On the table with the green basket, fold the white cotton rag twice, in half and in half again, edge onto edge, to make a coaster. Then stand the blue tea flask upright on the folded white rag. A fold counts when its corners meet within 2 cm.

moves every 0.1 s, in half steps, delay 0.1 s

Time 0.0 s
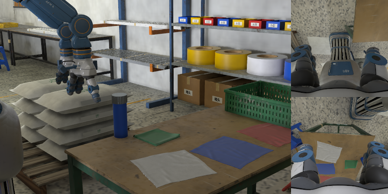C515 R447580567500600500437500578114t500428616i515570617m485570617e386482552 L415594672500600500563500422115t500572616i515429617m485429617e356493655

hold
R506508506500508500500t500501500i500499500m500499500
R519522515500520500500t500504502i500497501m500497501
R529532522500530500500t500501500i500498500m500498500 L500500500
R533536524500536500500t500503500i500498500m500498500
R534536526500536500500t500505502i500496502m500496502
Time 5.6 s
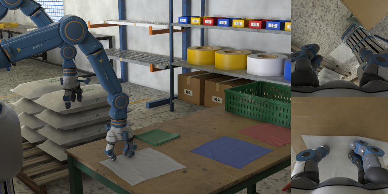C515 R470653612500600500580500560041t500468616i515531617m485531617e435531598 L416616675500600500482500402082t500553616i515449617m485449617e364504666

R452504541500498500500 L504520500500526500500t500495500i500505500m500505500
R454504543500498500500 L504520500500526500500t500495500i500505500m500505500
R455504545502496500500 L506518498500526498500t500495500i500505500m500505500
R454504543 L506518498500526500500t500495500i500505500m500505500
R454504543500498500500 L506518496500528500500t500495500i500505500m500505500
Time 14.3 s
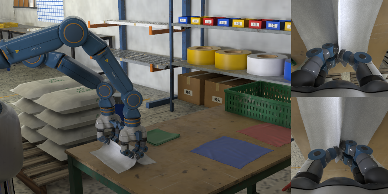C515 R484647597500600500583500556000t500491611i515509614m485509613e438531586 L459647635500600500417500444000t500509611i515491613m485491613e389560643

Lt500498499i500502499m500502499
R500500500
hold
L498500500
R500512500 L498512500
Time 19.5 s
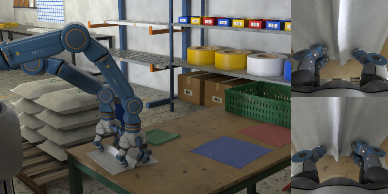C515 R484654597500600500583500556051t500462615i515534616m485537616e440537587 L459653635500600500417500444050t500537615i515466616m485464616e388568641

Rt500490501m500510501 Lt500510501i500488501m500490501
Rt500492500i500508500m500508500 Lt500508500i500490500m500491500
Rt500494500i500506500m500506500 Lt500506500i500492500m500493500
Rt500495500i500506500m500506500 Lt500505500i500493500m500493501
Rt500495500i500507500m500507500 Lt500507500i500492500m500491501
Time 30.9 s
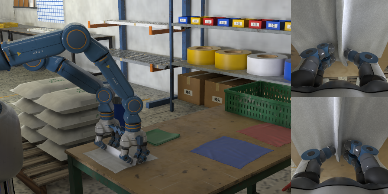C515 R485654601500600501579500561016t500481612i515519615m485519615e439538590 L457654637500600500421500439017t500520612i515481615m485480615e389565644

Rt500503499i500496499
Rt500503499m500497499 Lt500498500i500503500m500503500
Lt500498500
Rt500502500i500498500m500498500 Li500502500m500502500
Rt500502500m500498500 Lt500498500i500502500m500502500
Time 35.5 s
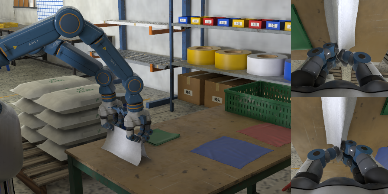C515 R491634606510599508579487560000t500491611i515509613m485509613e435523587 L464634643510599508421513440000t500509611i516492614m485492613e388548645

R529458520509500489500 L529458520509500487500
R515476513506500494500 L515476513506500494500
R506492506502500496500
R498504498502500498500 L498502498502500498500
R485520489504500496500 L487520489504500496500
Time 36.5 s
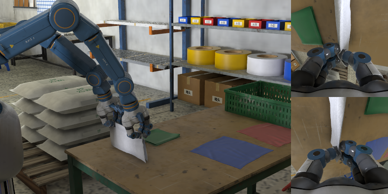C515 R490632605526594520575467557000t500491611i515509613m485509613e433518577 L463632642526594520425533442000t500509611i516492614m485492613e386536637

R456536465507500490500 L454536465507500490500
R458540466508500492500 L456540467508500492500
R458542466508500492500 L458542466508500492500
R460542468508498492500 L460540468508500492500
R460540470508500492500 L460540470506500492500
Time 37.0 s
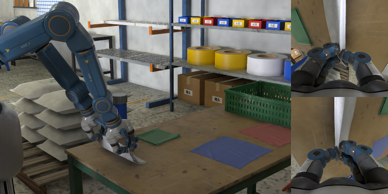C515 R477642595535590527571456555000t500491611i515509613m485509613e434522560 L450642632535590527429544445000t500509611i516492614m485492613e381534617

R466534474506500494500 L464536474506500494500
R477520483504500496500 L477520483504500496500
R490504493 L490504493m500502500
R496496496t500499501i500500501m500501501 L496496498t500501501i499500500m500500501
R496494496t500493504i500506503m500506503 L498494498t500506503i499494502m500494503
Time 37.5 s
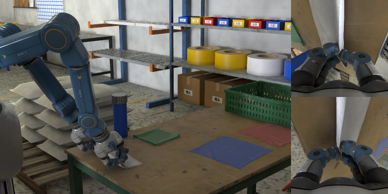C515 R470649590540586531569450553000t500491611i515509613m485509613e435529550 L442649626540587531431550447000t500509611i516492614m485492613e376540601

R496494496t500490505i500509504m500509504 L496494496t500510504i499490503m500490503
R498494498t500490504i500509503m500509503 L498494496t500509504i499491503m500492503
R498494500t500491503i500509502m500509502 L498492498t500510502i500490502m500490502
R498494500t500494501 L498494500t500507501m500493501
L498496500
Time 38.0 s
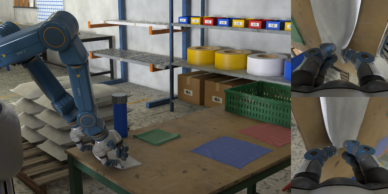C515 R469648589540586531569450553014t500481616i515517617m485517617e434528550 L442648626539587530431550447013t500519615i515483617m485483617e375538601

R500498498
hold
hold
R496492508500514506500t500499500i500501500m500501500 L494478506496492500500t500502500i500497500m500498500
R495486516501528510500t500498500i500503500m500503500 L489454513490482499500t500503500m500497500
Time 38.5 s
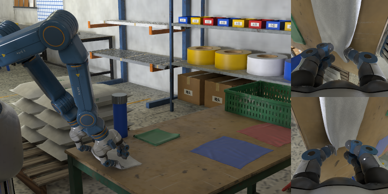C515 R469647589540587531569450553021t500477616i515521618m485521618e434527550 L442647626539587530431550447022t500523616i515479617m485478617e375538601

R495482520501532512500t500498500 L487440519488478499500t500505500i500495500m500495500
R495482520501534512500t500498500 L487438521486476501500t500503500i500497500m500497500
R495482518501534512500t500498500i500502500m500502500 L493436522486476501500t500505500i500494500m500494500
R495484518501532512500t500497500i500502500m500502500 L500436530486474501500t500503500i500497500m500497500
R495484520503532512500i500502500m500502500 L508436536486472499500t500506500i500494500m500494500
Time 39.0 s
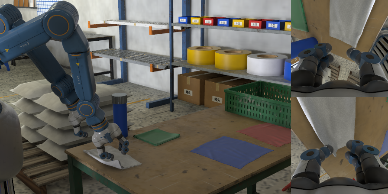C515 R468643594537590520586458529026t500475616i515524618m485524618e434520562 L439632631534590528444543429031t500528616i515474617m485474617e374522611

R497486520501534514500t500498500i500502500m500502500 L516436541484472499500t500503500i500497500m500497500
R497488518501534514500t500498500i500502500m500502500 L525436547484472501500t500506500i500493500m500493500
R495490520501532512500t500498500i500503500m500503500 L531436552484472501500t500502500i500497500m500497500e499474582
R493494518501532512500i500502500m500502500 L533438552484470499500t500507500i500493500m500493500
R495496518501532512500t500498500i500502500m500502500 L533440552484470499500t500503500i500497500m500497500
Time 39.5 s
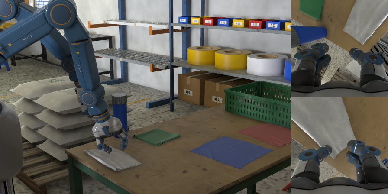C515 R467640599532594512595468502031t500472616i515526618m485526618e431515578 L443616641528593523463532413043t500533616i515468617m485468617e373511630

R497496518501532512500 L531448550484472499500t500507500i500493500m500493500
R495500518501532512500i500502500m500502500 L531456550484472499500t500502500i500498500m500498500
R495502518501534512500t500499500i500501500m500501500 L533466550484474499500t500507500i500493500m500493500
R495506518503534514500t500499500i500501500m500501500 L531474548486476501500t500502500i500498500m500497500
R497506520503532512500 L531484548488478501500t500507500i500493500m500492500
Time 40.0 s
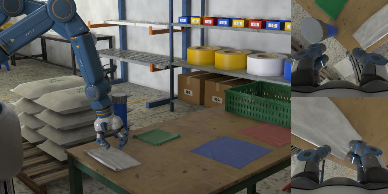C515 R466639604522598504593481468036t500470616i515529618m485529618e426514598 L454601657523596514492516402056t500540616i515462617m485462617e374511645

R497508518501532512500t500499500i500501500m500501500 L531490548488478499500t500502500i500497500m500498500
R495512518501532512500 L531496548488478499500t500507500i500493500m500493500
R495512518501532512500t500499500i500501500m500501500 L529498548488480499500t500502500i500497500m500498500
R497512518501532512500 L527500542490482499500t500507500i500493500m500493500
R495512518501532512500t500499500i500501500m500501500 L522500533492484498500
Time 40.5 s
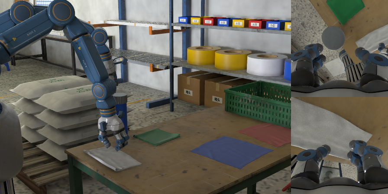C515 R465642610510599500580492440038t500469616i515530618m485530618e421521617 L462598671520598507513504401069t500547616i515455617m485455618e379521655

R495512518501532512500 L511498517m500495500
R495512516501530512500 L502498506498498500500
R496506508502520508500
hold
R500500498500500500500
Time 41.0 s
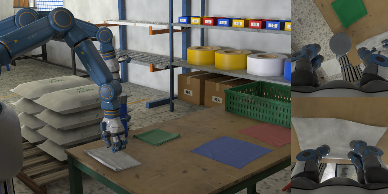C515 R464645614500600500561500421040t500468616i515530618m485530618e419529625 L465598675520598504520500402079t500551616i515450617m485450618e381527659

hold
R498502500
R498518496500502500500e504514504
R496534492e510524501
R496532494e510522499
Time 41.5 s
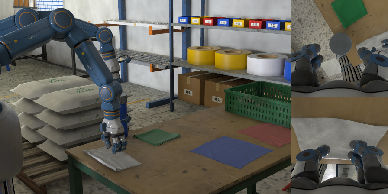C515 R464647614500600500560500420040t500468616i515530618m485530618e420530625 L465598675520598504520500402079t500552616i515450617m485450618e381526659

R496526498500502500500
R498520500
R498516500
R500510498
R500510498i500501500m500501500
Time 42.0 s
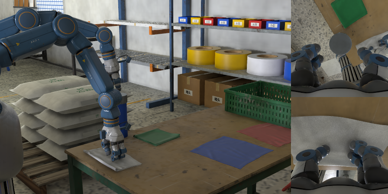C515 R463653613500600500560500420040t500468616i515530618m485530618e422535625 L465598675520598504520500402079t500552616i515450617m485450618e381526659

Rt500501500i500499500m500499500
Rt500504499i500497499m500497499
Rt500506498i500495498m500495498
Rt500507498i500494498m500494498
Rt500504499i500496499m500496499
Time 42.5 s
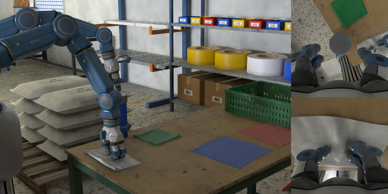C515 R463654613500600500560501420033t500472614i515527616m485527616e422535625 L465598675520598504520500402079t500552616i515450617m485450618e381526659

Rm500498500
Rt500500501i500500501m500500501
Rt500498501m500501501
Rt500497502i500502501
Ri500502501m500502501
Rt500497502
Rt500499501i500500501m500501501
Rm500500501
Rt500502500i500498500m500497500
Rt500506498i500494498m500494498
Rt500507498i500494498m500494498
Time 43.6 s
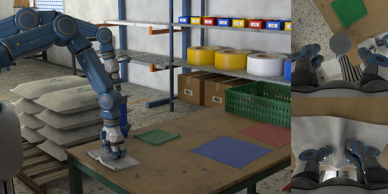C515 R464654613500600500560500420027t500475614i515524616m485524616e422535625 L465598675520598504520500402079t500552616i515450617m485450618e381526659

Rt500507498i500494498m500494498
hold
Rt500503499i500496499m500496499
R498502500t500502500
Rt500502500
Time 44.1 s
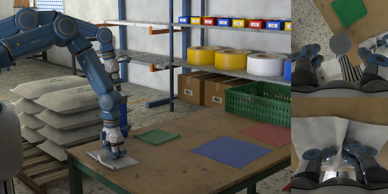C515 R463654613500600500560500420011t500483611i515517614m485517614e422536625 L465598675520598504520500402079t500552616i515450617m485450618e381526659

Ri500498500m500498500
Rt500502500i500498500m500498500
hold
Ri500498500m500498500
Rt500501500i500498500m500498500
Rt500501500
R500502500t500501500i500498500m500498500
Rt500501500
Rt500501500
Rt500501500i500499500m500499500
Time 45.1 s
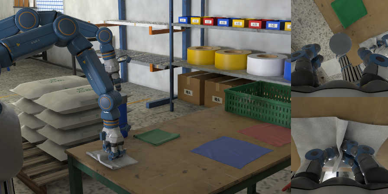C515 R463655613500600500560500420001t500487611i515512613m485512613e422536625 L465598675520598504520500402079t500552616i515450617m485450618e381526659

Rt500501500
Rt500501500m500499500
Rt500501500i500499500
R500498500m500499500
R498482500t500501500
R498464498i500499500m500499500
R500456498t500502500
R500458500i500498500m500498500
R500476500
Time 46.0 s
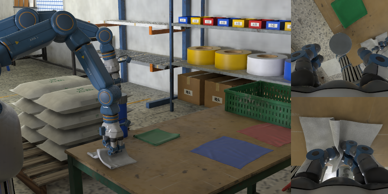C515 R463648613500600500560500420000t500489611i515510613m485510614e420531625 L465598675520598504520500402079t500552616i515450617m485450618e381526659

Rt500502499m500498499
Ri500497499m500497499
Rt500503499
hold
hold
R498494502502500500500t500503498i500497498 Lt500501500i500499500
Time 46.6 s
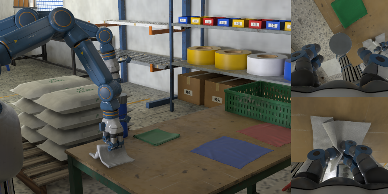C515 R463645613500600500560500420000t500490612i515509614m485509614e419529625 L465598675520598504520500402079t500552616i515450617m485450618e381526659

R491478511506500504500m500497498 Lt500503500i500497500m500498500
R481458523510500507500 Lm500497500
R474446532515500511500 Lt500504500i500496500m500496500
R470442536517500513500
R470442540515500511500 Lt500504500i500495500m500495500
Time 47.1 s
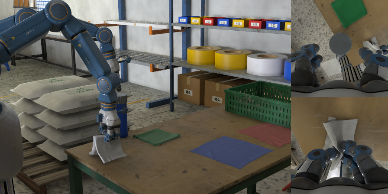C515 R460637618495600507559509420000t500490612i515509614m484509614e417521622 L465598675520598504520500402084t500554616i515448617m485448618e381526659

R470446538515500511500e476462493
R476458529513500509500e482474495
R485472521508500506500e490482495
R494488508502500504500e498492496
R500500500e506502496
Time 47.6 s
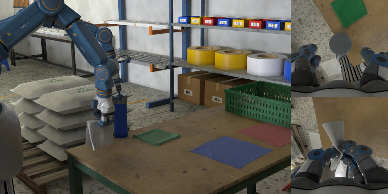C515 R453625626487597519558524422000t500490612i515509614m484509614e412512620 L465598675520598504520500402092t500558616i515443618m485443618e381526659

R507516490504500502500e519514491
R515530479506500504500
R526532464508500508500
R533528456511500509500
R535526452512500507500
